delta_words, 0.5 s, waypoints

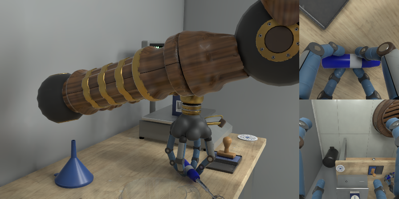R 755 -6 1073, 0 100 0, -96 0 -29, 195, tips 0 -110 179, 109 0 179, 0 109 179, -109 0 179. L 132 398 932, 0 100 0, 88 0 -48, 41, tips 0 31 177, 30 4 177, -3 -30 178, -30 -3 177. Camera 422, 0 19 98, 100 -2 0

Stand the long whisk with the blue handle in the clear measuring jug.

R up 25 tipaway 0 L up 26 close 15t500491496i486490494m509515493r514511493
